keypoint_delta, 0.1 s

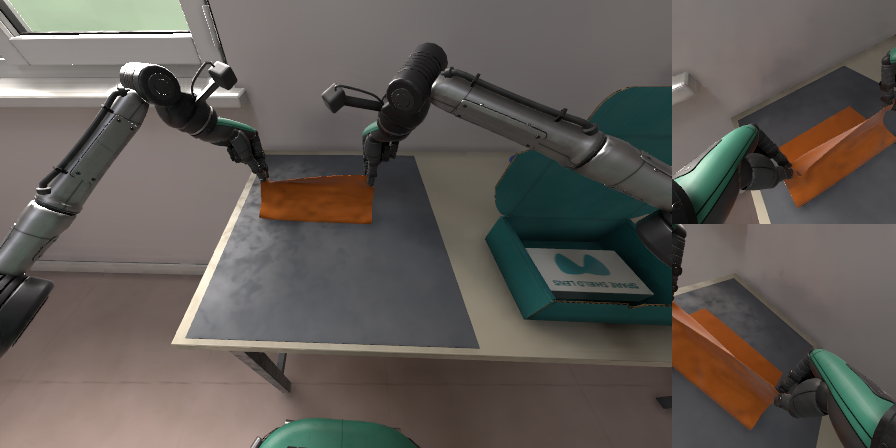R 66 301 408, -5 99 -11, -8 11 99, 0, tips 13 38 125, 17 50 125, 6 45 63, -10 43 56, -22 41 51. L -161 299 418, 33 91 -23, -19 -17 -97, 0, tips 13 -43 125, 17 -52 126, 7 -45 63, -10 -43 56, -22 -41 51. Base. Head 3 34. Camera 395, -1 74 67, 100 1 0

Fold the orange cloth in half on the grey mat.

R501513521502498494503499494t505531486i505473486m500500500r500500500l500500500 L503513521498500496497502496t505472488i506529486m500500500r500500500l501501501 E501500
